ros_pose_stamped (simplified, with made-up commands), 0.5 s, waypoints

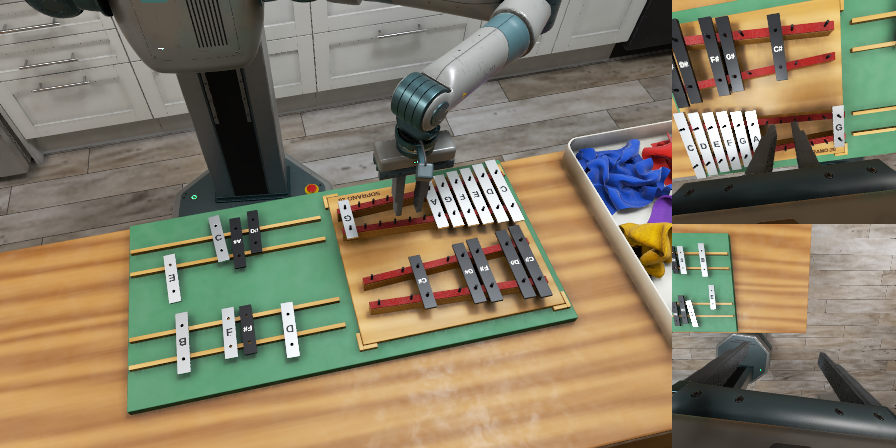R 480 -363 1141, 0 0 -100, 0 -100 0, 128. L 482 406 897, 0 0 -100, 14 -99 0, 28. Base. Camera 1095 259 1727, -57 1 -82, 6 100 -3
right_pose: {position: {x: 0.4801, y: -0.3632, z: 1.1406}, orientation: {x: 1.000, y: 0.000, z: -0.001, w: 0.000}}
right_gripper: {position: 0.1280}
left_pose: {position: {x: 0.4824, y: 0.4058, z: 0.8971}, orientation: {x: -0.997, y: -0.071, z: 0.000, w: 0.001}}
left_gripper: {position: 0.0278}
base: {forward: 0.0000, left: 0.0000, turn_left: 0.000}

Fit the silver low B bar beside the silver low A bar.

right_pose: {position: {x: 0.4801, y: -0.3639, z: 1.1405}, orientation: {x: 1.000, y: 0.000, z: -0.001, w: -0.001}}
left_pose: {position: {x: 0.5798, y: 0.2138, z: 0.8982}, orientation: {x: -0.997, y: -0.071, z: -0.001, w: 0.001}}
